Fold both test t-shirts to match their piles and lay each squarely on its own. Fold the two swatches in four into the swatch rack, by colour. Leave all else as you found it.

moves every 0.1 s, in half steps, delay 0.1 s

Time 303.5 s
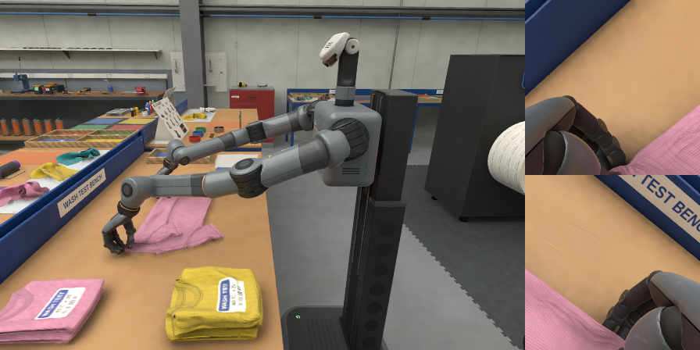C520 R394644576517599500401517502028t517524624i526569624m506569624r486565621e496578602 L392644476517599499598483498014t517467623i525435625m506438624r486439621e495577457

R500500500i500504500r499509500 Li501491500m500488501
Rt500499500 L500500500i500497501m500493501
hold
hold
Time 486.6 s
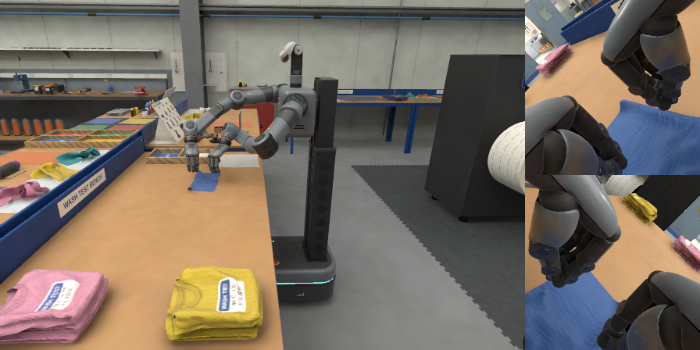C520 R418634636501600491519491402000t515546622i524552625m506552625r487551621e464559724 L443634633495600492549509587000t516451621i524445625m506449625r487449621e506589582

Rt504512495i499491496m500494497
Rt503510496i499492497m500495497
hold
Rt503513495i499489496m500494497
Rt504514494
Rt503513494
Rt503512495i499490496m500495497
Rt503513494i499489495m500494497
Rt504517493i499487495m500493497
Rt504519491i499487494m500492496
Rt504519492
Rt504515494i499489495m500494497
Rt504517493i499488495m500493497
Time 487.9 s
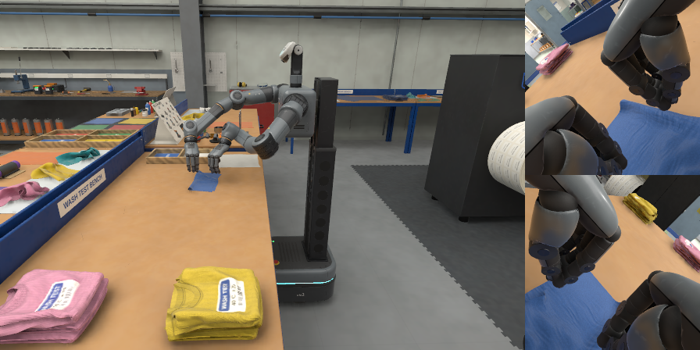C520 R418634636501600491519491402000t515546622i524552625m506552625r487551621e464559724 L443634633495600492549509587000t516451621i524445625m506449625r487449621e506589582

Rt504515494i499489496m500494497
Rt504513495i499490496
Rt503510496i499491496m500495497
Rt503509496
Rt503512495i499490496m500494497
Rt504518492i499487494m500493496
Rt505521490i499485493m500492496
Rt505520491i499486494
Rt505521490i499485494
hold
Rt504516493i499487495m500493497
Rt504514494i499489495
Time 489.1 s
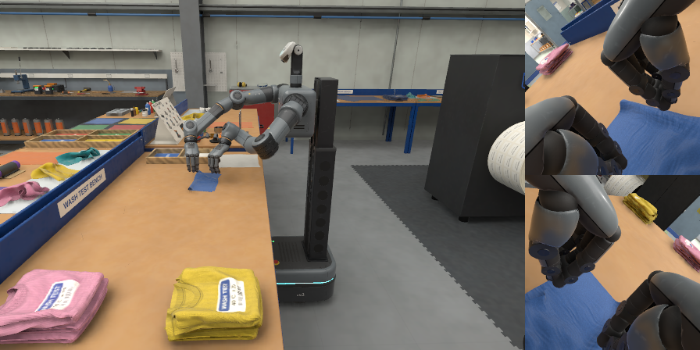C520 R418634636501600491519491402000t515547622i524552625m506552625r487551621e464559724 L443634633495600492548509587000t516451621i524445625m506449625r487449621e506589582

Rt504513495m500494497
Rt504512495i499490496
Rt504514495i499489496
Rt504514494
Rt503511496i499490496
Rt503507497i499493497m500496498
Rt503508497i499492497m500495498
Rt503511496i499491496m500495497
Rt504514494i499489495m500494497
Rt503513495i499490496
Rt504515494i499489496m500494497
Rt504516493i499488495
Rt504513495i499490496
Rt503512495
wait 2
R504500500500502500500t503511495i499491496m500495497r500501500 L501492488498504500500t504480490i499518492m500508496
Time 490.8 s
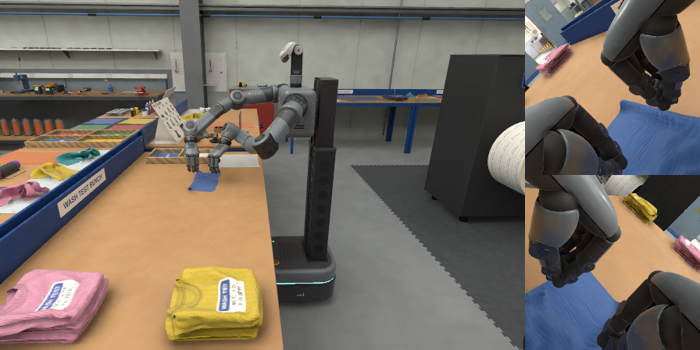C520 R418634636501600491519491402000t515546622i524552625m506552625r487551621e464559724 L443634633495600492549509587000t516451621i524445625m506449625r487449621e506589582

R510502501502504500500t503505498i500495498m500497498 L503486474498510502500t503490495i499512495m500504497r500499500
R514502499504506500500t502493501i500505500m500506500r499507500 L506478462500518502500t501508501i500499499m500494500r499493500
R516504498504508500500i500502500m500502500r500503500 L507474452500524500500t500510502i500500499m500497500r500497500
R518506498504508500500t501489502i501507500m500507500r499507500 L507472448500524500500t500515502i500496499m500492500r499493500
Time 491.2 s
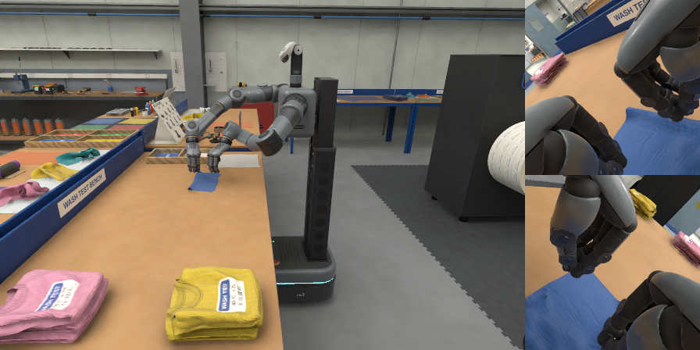C520 R420634636500600493516493402000t516543622i524554625m506555625r487555621e464557726 L444630627494599492557510582000t517453621i524444625m506447624r487445621e510584578

R516504500504508500500t501495501i500502500m500501500r500501500 L507474450500524500500t500509502i500498500m500497500r500498500e554426457
R514504499504508500500t500492501i501507500m500506500r499506500 L505472452498524502500t500510501i501493500m500492500r499493500
R512508497502508500500t500498500i500502500m500501500r500501500 L504472454498524502500t500504500i500497500m500497500r500497500
R513508495502506500500t500493500i501506500m500507500r499506500 L508476457500526502500t500508500i501492500m500492500r499492500
